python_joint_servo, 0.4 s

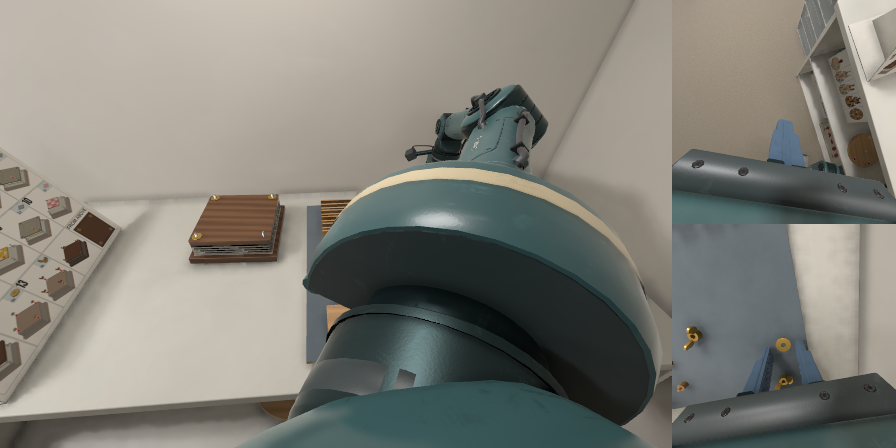R joints 60 96 -110 37 135 -65 -100, 114 -805 33, 0 0 -100, 50 -87 0, 32. L joints 96 67 -87 128 -102 84 61, 428 251 203, 37 -1 -93, -1 -100 0, 0. Torso joints 357. Base. Head -64 40. Camera 66 -77 515, 33 -69 -64, -90 -43 0
right.servo_j([1.046, 1.682, -1.923, 0.650, 2.357, -1.142, -1.743])
right.gripper.move(0.032)
left.servo_j([1.672, 1.162, -1.525, 2.230, -1.787, 1.466, 1.073])
left.gripper.move(0.000)
torso.move(0.357)
base.move(0.000, 0.000, 0.000)
head.move(-1.122, 0.699)

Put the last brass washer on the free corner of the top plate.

right.servo_j([1.037, 1.657, -1.976, 0.630, 2.421, -1.119, -1.763])
